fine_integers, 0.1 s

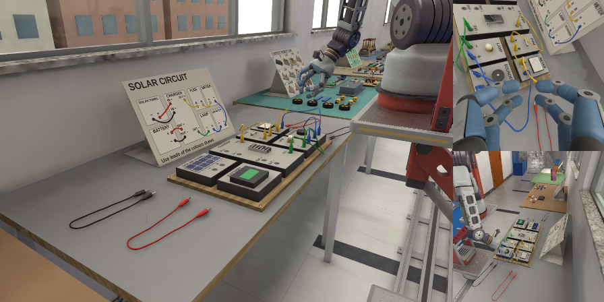R 571 -286 188, 43 45 -78, 89 -37 28, 22, tips 18 -20 130, 18 18 128, -18 18 147, -18 -18 146. Base. Camera 132 953 451, 50 -78 -37, -84 -54 -1
57139,-28563,18826,-23093,-17031,-9861,2207,1842,-1978,13050,1842,1829,12809,-1842,1812,14716,-1842,-1802,14646,0,0,0

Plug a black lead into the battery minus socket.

54373,-31760,17688,-22147,-16293,-10362,2213,1842,-2046,13025,1842,1738,12787,-1842,1781,14706,-1842,-1812,14642,-1,4,0
